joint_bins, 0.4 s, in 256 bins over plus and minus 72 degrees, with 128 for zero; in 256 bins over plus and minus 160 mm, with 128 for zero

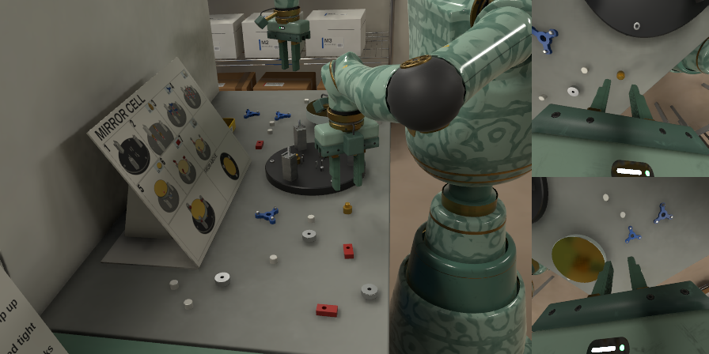R joints 103 73 -99 122 -123 106 -30, 385 -334 157, 0 0 -100, 72 -70 0, 27. L joints 91 49 -105 133 103 -94 35, 328 180 72, 0 0 -100, -98 -19 0, 34. Torso joints 369. Base. Camera 494 1086 587, -1 -88 -48, -100 5 -8

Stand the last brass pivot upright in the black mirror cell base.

128 128 128 128 128 128 128 62 124 127 126 126 122 131 133 78 128 128 128 128
